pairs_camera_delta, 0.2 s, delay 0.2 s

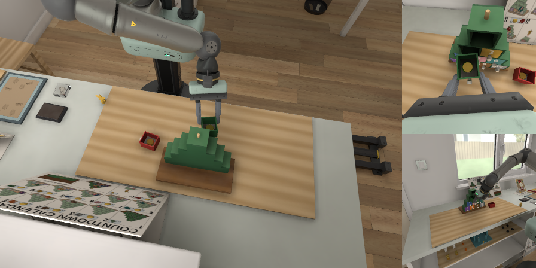R 24 -45 787, 3 90 44, -100 6 -5, 47. Base. Camera 819, 2 -46 -89

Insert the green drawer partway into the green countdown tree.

position x=-2 y=+10 z=-2 grip=-2 | base forward=+0 left=+0 turn_left=+0.0
